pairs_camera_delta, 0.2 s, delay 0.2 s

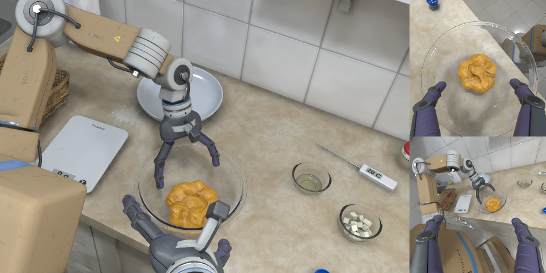R -36 122 648, -14 -22 97, 87 44 23, 126, tips 0 -74 146, 0 74 147. L -36 77 1044, 13 87 47, -88 32 -36, 122, tips 0 70 146, 0 -69 146. Camera 946, 6 -67 -74

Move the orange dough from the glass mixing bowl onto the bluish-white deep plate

R: position x=+0 y=+0 z=+0 | L: position x=+1 y=+51 z=+39 rotation rx=-0.1 ry=+0.3 rz=+0.4 grip=+1 thumb thumb_x=+0 thumb_y=+0 thumb_z=+1 index index_x=+0 index_y=+0 index_z=+0
